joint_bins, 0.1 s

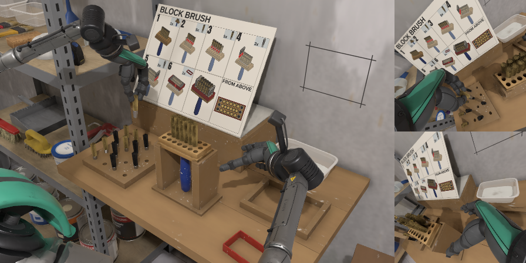R joints 57 47 -44 76 -71 55 -157, 615 -165 146, -19 86 -47, 98 13 -17, 96, tips 15 -12 123, 21 106 124, 4 106 125, -12 107 122, -28 104 102. L joints 88 37 -62 97 57 -95 53, 576 125 236, -10 -1 -100, -99 -4 10, 5, tips 16 -35 124, 24 -57 126, 6 -55 125, -10 -43 56, -22 -42 51. Torso joints 229. Base. Camera -27 -575 692, 66 54 -53, 63 -78 -1

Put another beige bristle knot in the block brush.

128 128 128 128 128 128 128 255 128 128 128 128 128 128 128 128 128 128 128 128 128 128 128 135 113 126 110 128 126 128 0 128 128 128 128 128 128 128 128 128 128 128 128 128 128 128 128 128 128 128
